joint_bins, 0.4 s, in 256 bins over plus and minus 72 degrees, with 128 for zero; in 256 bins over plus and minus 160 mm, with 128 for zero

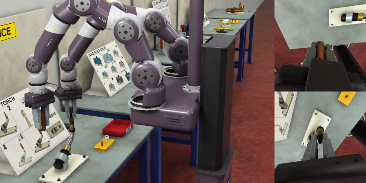R joints -30 41 22 80 0 37 -96, 456 35 1017, 0 0 -100, -81 -59 0, 17. L joints 16 22 22 102 0 34 -33, 424 292 1082, 0 0 -100, -30 -95 0, 25. Torso joints 853. Base. Camera -404 1474 1668, 34 -88 -32, -93 -36 -1

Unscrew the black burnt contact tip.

128 128 129 128 128 128 210 47 128 128 128 128 128 128 128 0 128 128 128 128
